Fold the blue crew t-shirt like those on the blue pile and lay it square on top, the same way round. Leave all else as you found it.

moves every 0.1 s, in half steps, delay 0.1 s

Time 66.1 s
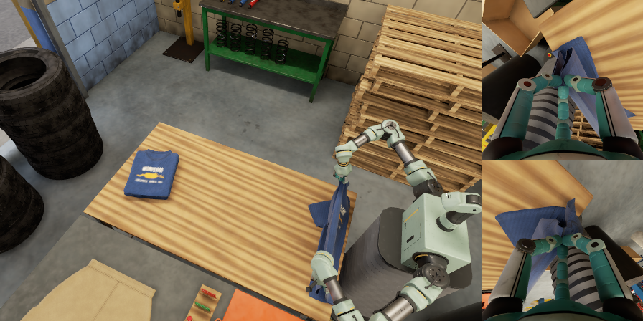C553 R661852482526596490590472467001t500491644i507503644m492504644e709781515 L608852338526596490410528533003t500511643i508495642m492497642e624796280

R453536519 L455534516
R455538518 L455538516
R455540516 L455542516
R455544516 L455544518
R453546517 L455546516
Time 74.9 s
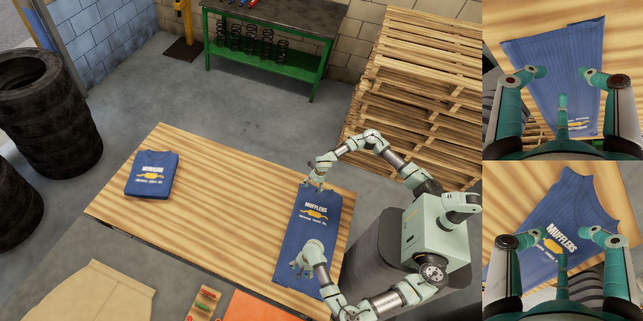C553 R622866475501600500600499504056t500464647i531518647m469518647e685788503 L596866363499600500400499495056t500536647i531482647m469482647e618809296

R463518430501454502500 L568518556500456500500
R463518430501454502500 L568518556500456500500
R463518430500454500500 L568518556500454500500
R463516430498454501500 L568518556500454500500
R462516432498456501500 L568518556502454499500
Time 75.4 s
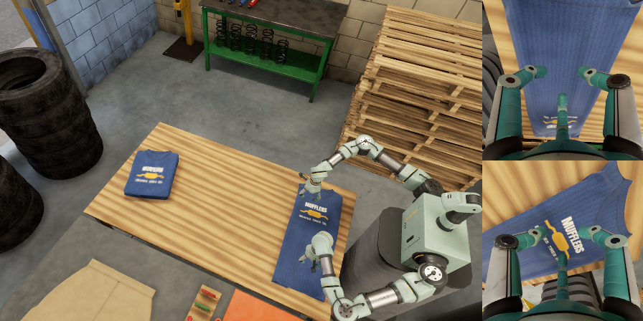C553 R615870463500600500595500532056t500464647i531518647m469518647e675790494 L607870374499600499405499468056t500536647i531482647m469482647e617816304

R462516432500456500500 L568518556502454499500
R462516430500456500500 L566518557502454499500e498532559
R462516430501454502500 L566518557500454500500e496524562
R462516430501454502500 L566518559500454500500e493510565
R462516432501454502500 L568518558500454500500e494506567
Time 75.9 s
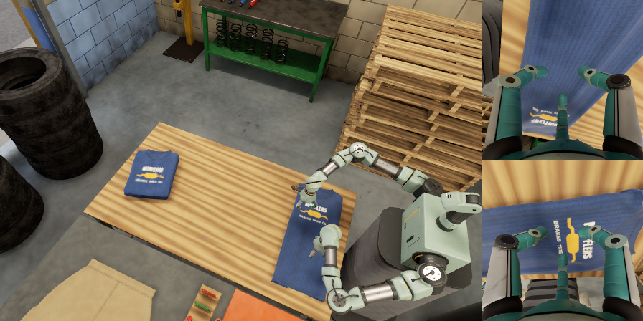C553 R607874449500600500580500560056t500464647i531518647m469518647e665793483 L620874385499600500420499440056t500536647i531482647m469482647e616822315

R464518432500454500500 L568518558500454500500e496508568
R464518432500454500500 L568516558500456500500e499508570
R463518430500454500500 L568516558502456499500e501508571
R462516430499456503500 L568516558502454499500e504510572
R463516430499456503500 L568516558502454499500
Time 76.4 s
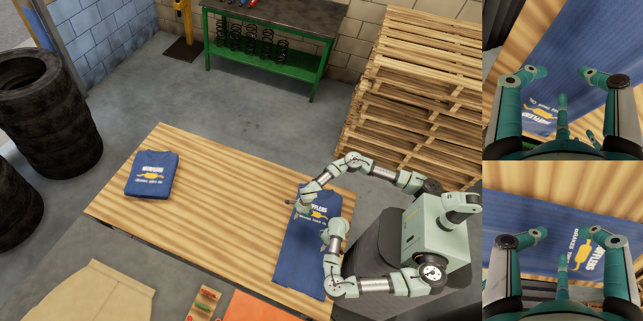C553 R599878436500600500558499582056t500464647i531518647m469518647e657796469 L633878397500600500442500419056t500536647i531482647m469482647e616823329

R467518433498458501500 L566518557500456500500
R475524447500466500500 L552524545500466500500
R483530465501476502500 L534532529500476500500
R492536480501484502500 L520536517500486500500
R494538487501490502500 L514538510500490500500
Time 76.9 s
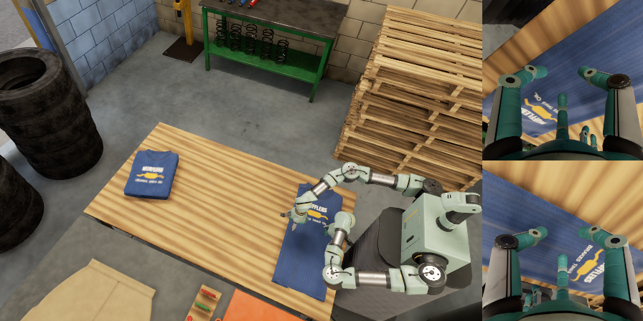C553 R594884426500600500538500592056t500464647i531518647m469518647e653801458 L642884405500600499462499407056t500536647i531482647m469482647e619829339

R497540490500492500500 L511540509500492500500
R498538492500492500500 L509538508500492500500
R500526494 L508528506
R501514497
hold
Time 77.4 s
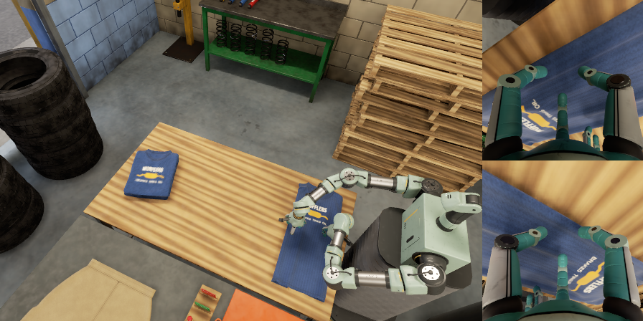C553 R593890425500600500534500594056t500464647i531518647m469518647e652806454 L643891407500600499466499406056t500536647i531482647m469482647e621834341

hold
L502498499
hold
hold
hold
L500498500
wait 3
R502498499 L502500499
R502506499 L502508499
R504516499 L502518499
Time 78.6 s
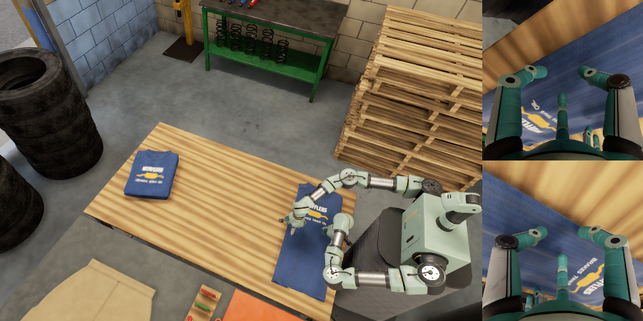C553 R593891425500600500534500594056t500464647i531518647m469518647e652807454 L643891407500600499466499406056t500536647i531482647m469482647e621835340

R504524499 L502524499
R504528501 L502528499
R504530501 L502528499
R504530501 L502528499
R502522499 L503522501
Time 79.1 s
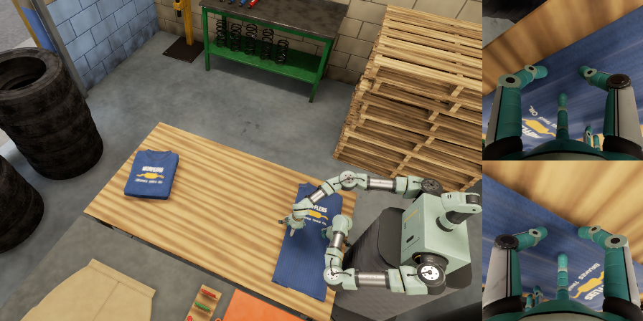C553 R593896425500600500534500594056t500464647i531518647m469518647e653811452 L643896407500600499466499406056t500536647i531482647m469482647e623838340

R504516499 L502516499
R504514499
R504510499 L502508499
R504508501 L502506499
R504506501m500499501 Lm499500501
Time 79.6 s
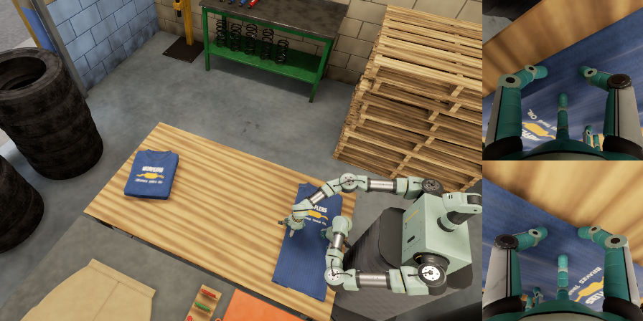C553 R593897425500600500534500594056t500465646i531518647m469519646e652812451 L643897407499600500466499406055t500536646i531482647m469482646e623838340

Rt500499500
L502504499m499499501
hold
R504504499t500499501m500499502
Lm498499501
hold
R504506499 Li501499499
Rm499500501 Li501499500
